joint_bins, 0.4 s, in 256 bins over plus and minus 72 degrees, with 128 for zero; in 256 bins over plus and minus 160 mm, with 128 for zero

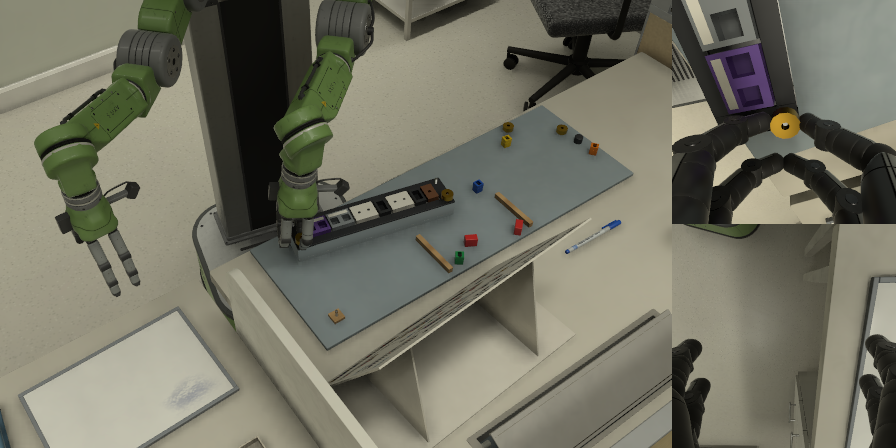R joints 35 -24 81 48 132 132 81, 407 -428 92, 0 0 -100, 97 25 0, 126, tips 18 -74 147, 18 74 147, -18 74 147, -18 -74 147. L joints -34 0 65 33 46 -117 -119, 466 -104 66, -3 -13 -99, 97 -24 0, 20, tips 19 18 146, 18 -18 146, -18 -7 144, -18 6 144. Torso joints 679. Base. Camera 1370 -361 1129, -63 24 -74, 37 93 -2

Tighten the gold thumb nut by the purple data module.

128 128 128 128 128 128 128 255 128 128 128 128 128 128 128 128 128 128 128 128 126 122 136 126 114 141 202 48 128 130 128 128 127 128 128 127 128 128 130 128 127 128 128 128
